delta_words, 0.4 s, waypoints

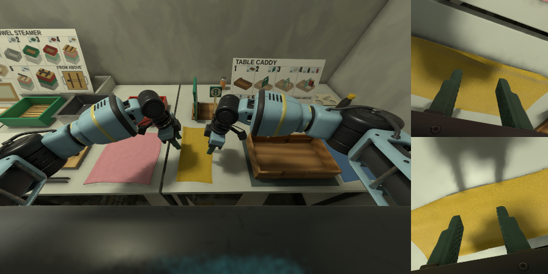R 20 476 322, -23 97 2, -10 0 -99, 44. L -116 473 344, 25 97 2, -10 1 100, 44. Base. Head 0 52. Camera 540, 0 79 62, 100 0 0

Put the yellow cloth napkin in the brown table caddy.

R right 2 down 3 away 11 ccw 5 L right 3 down 3 near 11 tipaway 1 cw 6 B500500500
